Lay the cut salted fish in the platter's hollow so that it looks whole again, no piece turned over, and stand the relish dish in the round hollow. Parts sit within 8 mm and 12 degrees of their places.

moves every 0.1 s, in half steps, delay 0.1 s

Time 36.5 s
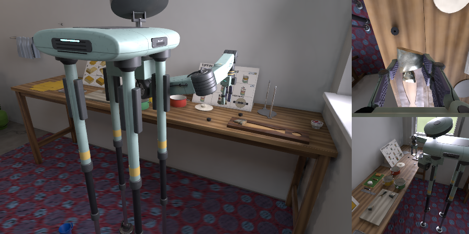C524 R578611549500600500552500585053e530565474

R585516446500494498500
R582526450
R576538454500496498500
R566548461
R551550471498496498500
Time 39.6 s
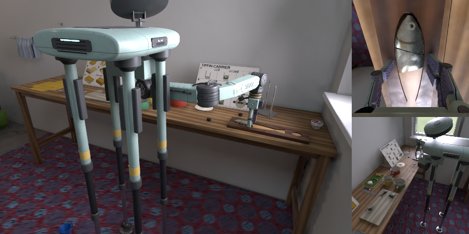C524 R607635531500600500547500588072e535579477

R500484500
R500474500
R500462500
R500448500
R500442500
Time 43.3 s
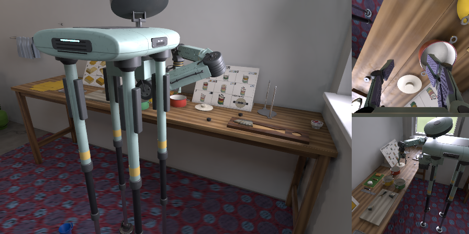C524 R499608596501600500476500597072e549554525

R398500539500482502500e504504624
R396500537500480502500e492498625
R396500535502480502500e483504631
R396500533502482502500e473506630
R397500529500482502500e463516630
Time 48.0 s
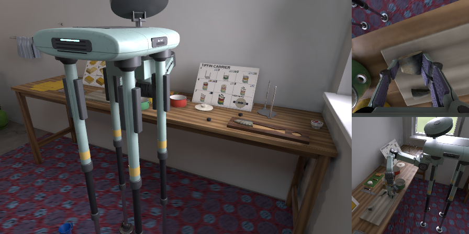C524 R398633621500600500425500566049e488565617

R500464500
R500448500500502500500
R502430500
R508418500500504500500
R532416494500508500500e527480483
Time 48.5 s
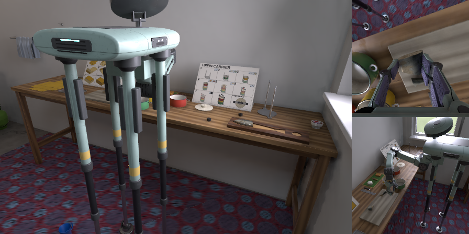C524 R399617621500600500426500567049e490557614

R558430489500512500500e551502481
R583454484498514500500e575504470
R599482479498516498500e588504459
R603498477500518498500
R605502479500516498500
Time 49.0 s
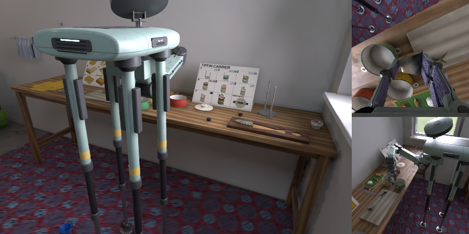C524 R422606616499600501436499577049e511558605

R603500479498516498500e588502429
R601500479498518498500e584498422
R603500479498518498500e582508418
R601500477498516500500
R603500477498518500500
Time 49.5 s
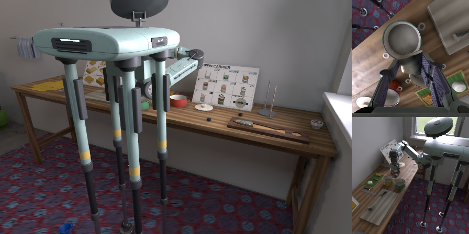C524 R450606611499600500449499586049e535561584

R603500477500518498500
R601502475500518498500e555512393
R599504473498518498500e544492380
R599502469498516498500e535490372
R600502467500516498500e523488367
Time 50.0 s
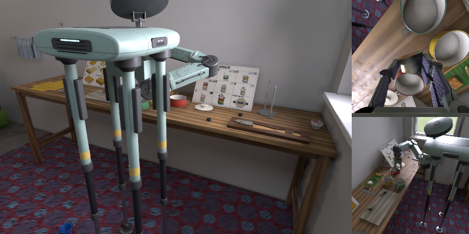C524 R478606604500600500464500593049e550564553

R600502465500518498500e513494369
R596502463498518500500e506506382
R596502461500518500500e494498376
R596502459500518498500e486498387
R596504455500518498500e476496391
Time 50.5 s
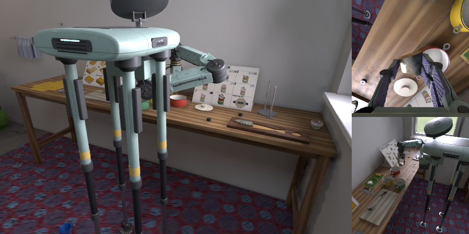C524 R505607594499600500481499598049e551564518

R592504455500516498500e471494401
R592504451498518498500e471504411
R590504451498518500500e468502420
R591504447500518498500e458490420
R591502445500518498500e462498430
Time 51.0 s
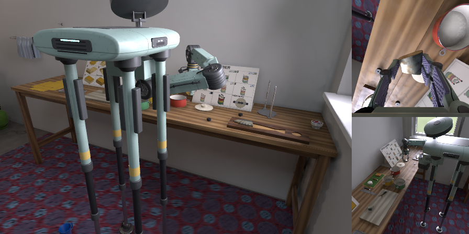C524 R531608581499600500497500600049e542564493

R587502443500516498500e471516443
R585506444500516500500e465500450
R587504441500518498500e460480454
R587502439498518498500e468490462
R585504442500516498500e479504473
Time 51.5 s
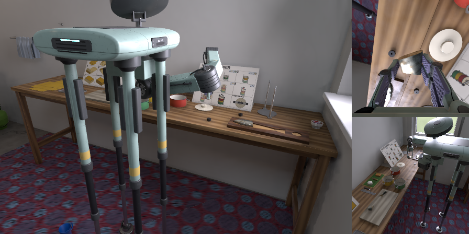C524 R555609565499600500514500599049e533563479

R585506444500516498500e487512481
R587504443500518498500
R585502444500518500500
R585504444498518500500
R587504441498518498500
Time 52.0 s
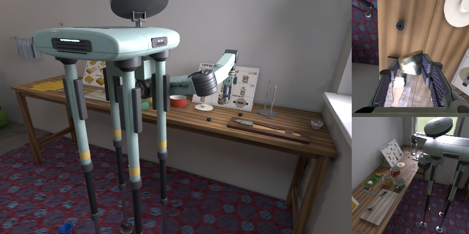C524 R579610549499600500530500595049e531567475

R587504443500516498500
R587506443500516498500
R587516445500516498500
R585526448500516498500
R576540454498514498500
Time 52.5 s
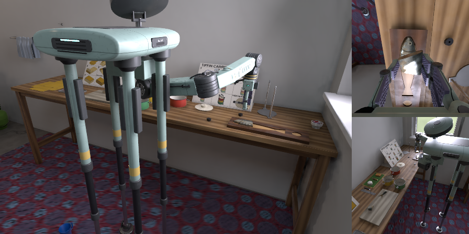C524 R604614534499600501545500589049e535570478

R562548465498510498500
R547550476500508498500
R533544484
R522534493500502498500
R512522497500502498500
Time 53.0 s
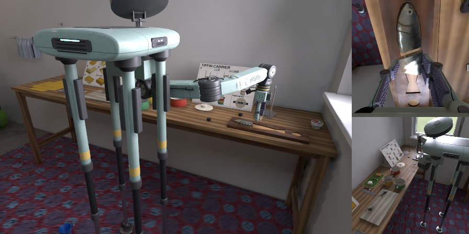C524 R615626527499600500550500586049e538576481

R506510498
hold
R500500502
hold
hold
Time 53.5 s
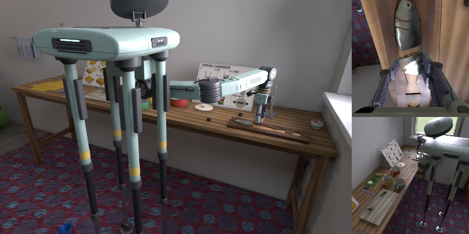C524 R616627527500600500551500586049e538576481

hold
R500502500
R500506500
R498512500
R498516502
R498522502
R498524502
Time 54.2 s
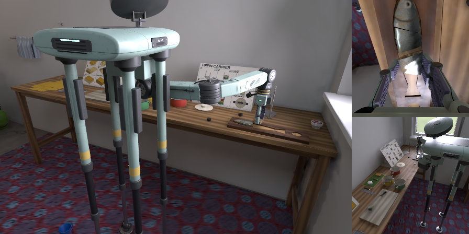C524 R616630527500600500551500586049e538578481

R498522500
R498518500
R498514500500502500500
R498508500
hold
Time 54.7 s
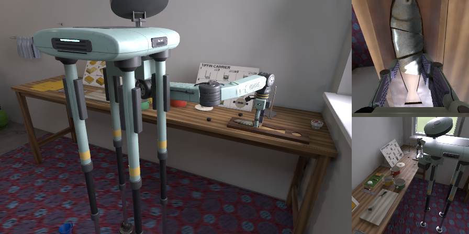C524 R615635527500600500552500586049e538580480

hold
R498502500
R496502500
hold
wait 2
R498502500500500500517
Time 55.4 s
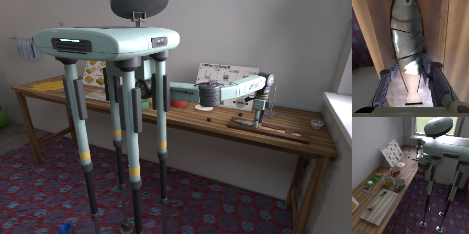C524 R615635527500600500552500586049e538580480

hold
hold
hold
hold
hold
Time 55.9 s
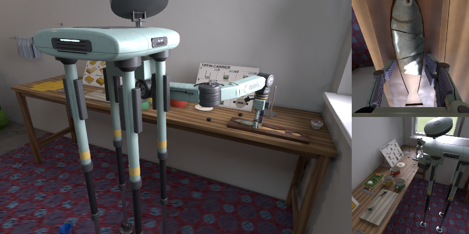C524 R615636527500600500552500586066e538580480

R500496500
R500490500
R500478502
R502468502
R502456500
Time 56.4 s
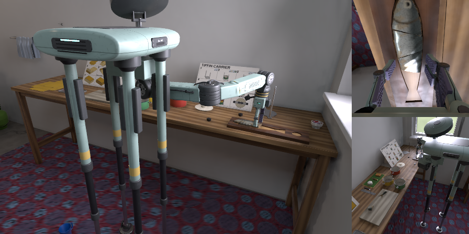C524 R615631527500600500552500586066e538578480

R500442500
R500448500
R500476500
R500496500
hold
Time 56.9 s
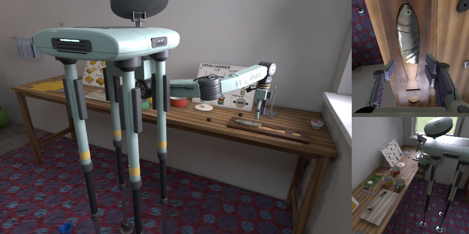C524 R615622527500600500552500586066e538573481

hold
R494496504500498500500
R486488509500496500500
R477476517500494500500
R465466526500490500500
R452462535500486500500
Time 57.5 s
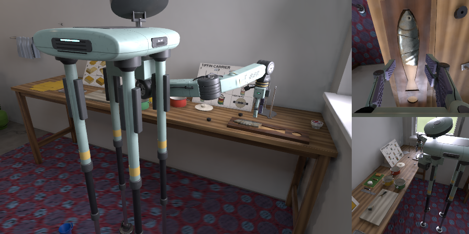C524 R611618530500600500548500588066e536571480

R438458543500482502500
R427462552500478502500
R421470556500478500500
R415484558500478502500
R413494559500478502500
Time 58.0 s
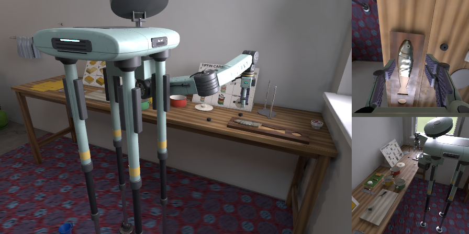C524 R592608543501600500531500595066e532566477

R411500559500476502500
R409500559500476502500
R411500559502478502500
R411500561502478502500
R411500561500478502500
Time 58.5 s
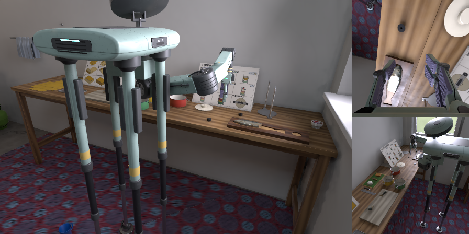C524 R567608559501600500510500600066e533565477

R411500561500478502500e515484525
R411500561500478502500
R409500561500476502500
R413500561502476504500
R411500561502478502500
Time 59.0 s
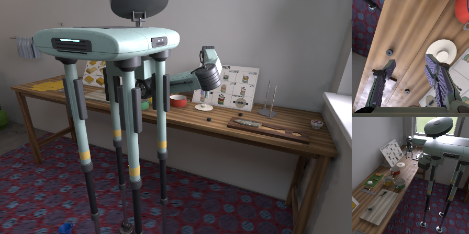C524 R542608574501600499488501599066e538561487

R409498561500478502500e527476561
R409498559500478502500e526474569
R409498559500478502500e526474575
R409500559502478502500e526482585
R407500559502478502500e535506600
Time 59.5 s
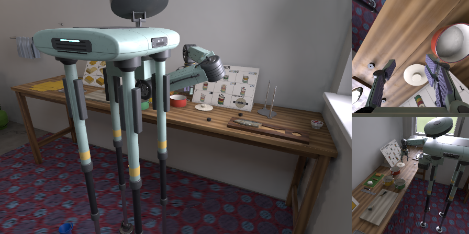C524 R517607590501600499467501595066e545554508

R409500555500478502500e531508605
R409500555500476502500e518494611
R407500555502478502500e512506622
R409500553502480502500e504508620
R409500555500478502500e490496623
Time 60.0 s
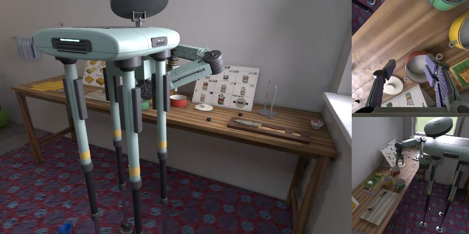C524 R491608605500600500448500586066e549555540

R409500553500478500500e485510627
R409500551502478502500e474512621
R407502551502478502500e462496612
R408502549502478500500e451492605
R406500549500478500500e448516613
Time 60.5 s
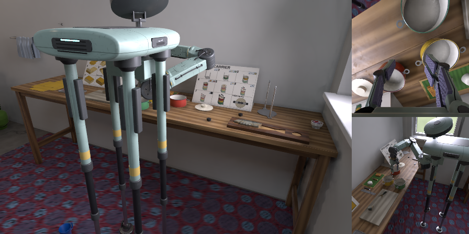C524 R465608618500600500431501573066e539554573

R407500551500480502500e442522609
R407500551502480502500
R405500551502478502500
R406500549502478500500
R407502551502478500500
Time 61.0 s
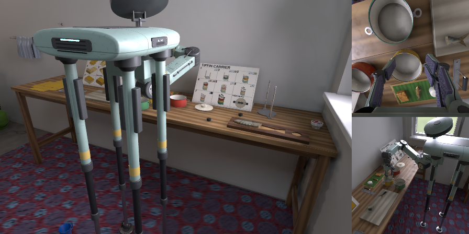C524 R438608631500600499418501557066e518556599

R409500551502480502500
R407500551502478502500
R409502551502478502500
R407500551502478502500
R408498549502480502500
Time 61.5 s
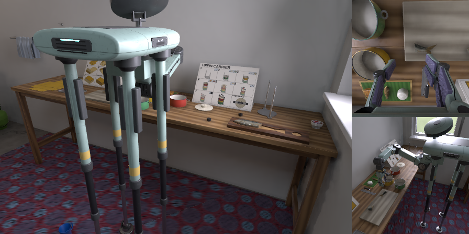C524 R412608644500600499408501539066e493558614

R406500549502480502500
R407504551502478500500
R407508551504478500500
R408520549502480502500
R414530548502480502500e398516503
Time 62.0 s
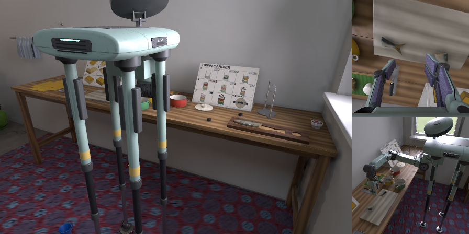C524 R385609657501600499402501520066e463562620

R422542546504482502500
R434546539504486502500
R450546533502488502500
R461540526502490502500
R475528519504494502500
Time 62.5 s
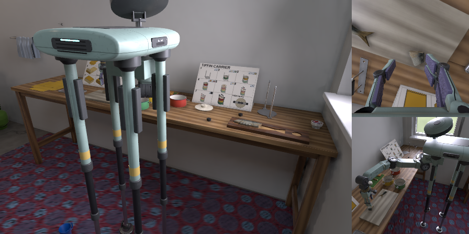C524 R366621666500600499400500505066e440570618

R485518513
R494506508502498500500
hold
R502500502
hold
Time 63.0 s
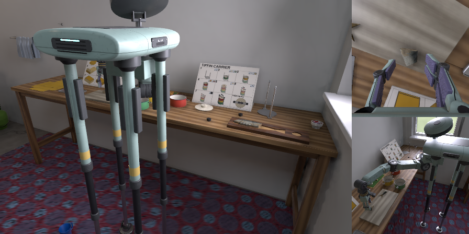C524 R363624668500600500400500502066e437571617

hold
hold
hold
R500498502
hold
hold
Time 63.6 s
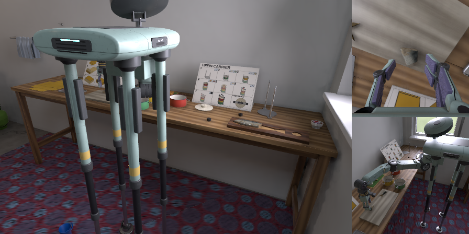C524 R363624668500600500400500502066e437571617

hold
R500506500500500500494
R500512500
R502522502
R502530502500502500500
R500534500
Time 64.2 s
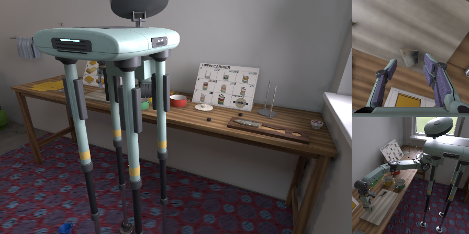C524 R363629669500600500400500503060e438573618

R500532500
R500522500
R502514500
hold
R500502500
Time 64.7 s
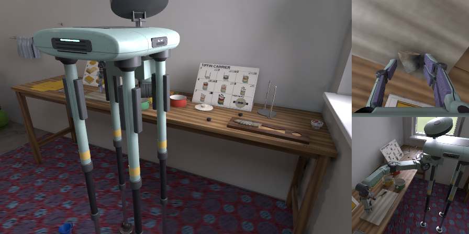C524 R363634669500600500400500503060e438576618

R498500500500500500474
hold
hold
hold
hold
